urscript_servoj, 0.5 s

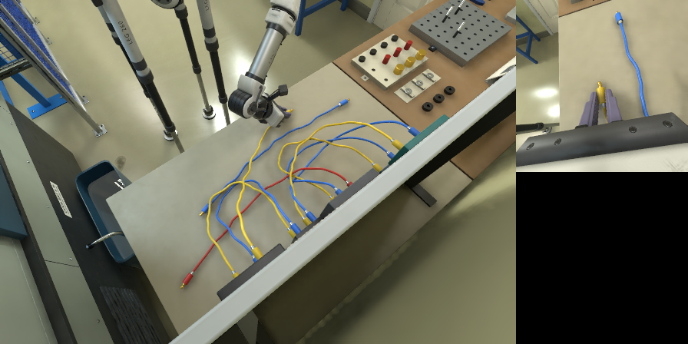R joints -49 106 121 120 108 98 -160, 644 144 17, 1 71 -70, 100 -1 0, 14. Torso joints 676. Base. Camera 1066 -259 769, -35 24 -90, 58 82 -1
servoj([-0.8550, 1.8480, 2.1102, 2.0942, 1.8765, 1.7093, -2.7953])
rq_move(223)
set_torso([0.676])
set_base([0.000, 0.000, 0.0000])

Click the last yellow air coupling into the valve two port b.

servoj([-0.8549, 1.8585, 2.1037, 2.1008, 1.8799, 1.7055, -2.7789])
rq_move(254)
set_base([0.000, 0.000, 0.0001])
